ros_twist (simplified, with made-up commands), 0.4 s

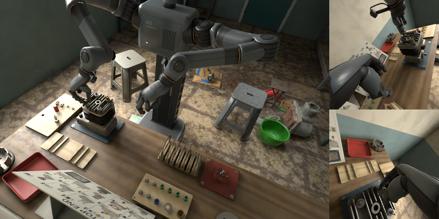R 573 -138 200, -11 17 -98, 55 -81 -20, 4, tips 16 35 124, 24 53 124, 6 58 125, -13 42 57. L 505 145 243, 0 0 -100, -83 56 0, 47, tips 17 -15 124, 26 -78 125, 6 -78 125, -13 -40 66. Base. Camera 1014 399 832, -65 -24 -72, -43 90 9

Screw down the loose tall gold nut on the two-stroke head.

right_twist: {linear: {x: -0.002, y: -0.005, z: 0.001}, angular: {x: 0.00, y: -0.01, z: -2.04}}
right_gripper: {position: 0.000}
right_thumb: {thumb_x: 0.000, thumb_y: 0.000, thumb_z: 0.000}
right_index: {index_x: 0.000, index_y: 0.003, index_z: 0.000}
right_middle: {middle_x: 0.000, middle_y: 0.000, middle_z: 0.000}
right_ring: {ring_x: 0.000, ring_y: 0.003, ring_z: -0.003}
left_twist: {linear: {x: 0.000, y: 0.000, z: 0.000}, angular: {x: 0.00, y: 0.00, z: 0.00}}
left_gripper: {position: 0.047}
left_thumb: {thumb_x: 0.000, thumb_y: 0.000, thumb_z: 0.000}
left_index: {index_x: 0.000, index_y: 0.000, index_z: 0.000}
left_middle: {middle_x: 0.000, middle_y: 0.000, middle_z: 0.000}
left_ring: {ring_x: 0.000, ring_y: 0.000, ring_z: 0.000}
cmd_vel: {linear: {x: 0.000, y: 0.000}, angular: {z: 0.000}}
